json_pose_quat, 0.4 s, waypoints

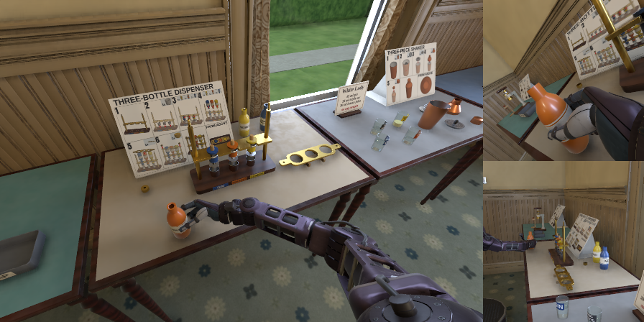R 493 0 73, -20 96 -21, 98 21 0, 45, tips 15 18 107, 21 76 108, 2 76 110, -8 34 56, -18 33 50. Base. Head -23 43. Camera 128 -34 615, 67 -28 -68, -39 -92 0
{"arm": {"position": [0.493, 0.000, 0.073], "rotation": [0.489, -0.488, -0.604, -0.397], "gripper": 0.045, "thumb": [0.015, 0.018, 0.107], "index": [0.021, 0.076, 0.108], "middle": [0.002, 0.076, 0.110], "ring": [-0.008, 0.034, 0.056], "little": [-0.018, 0.033, 0.050]}, "base": [0.000, 0.000, 0.000], "head": [-0.398, 0.752]}

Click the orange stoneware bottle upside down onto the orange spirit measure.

{"arm": {"position": [0.518, -0.068, 0.126], "rotation": [0.343, -0.491, -0.727, -0.336], "gripper": 0.031, "thumb": [0.016, 0.049, 0.099], "index": [0.021, 0.061, 0.108], "middle": [0.001, 0.060, 0.109], "ring": [-0.008, 0.033, 0.055], "little": [-0.017, 0.033, 0.050]}}
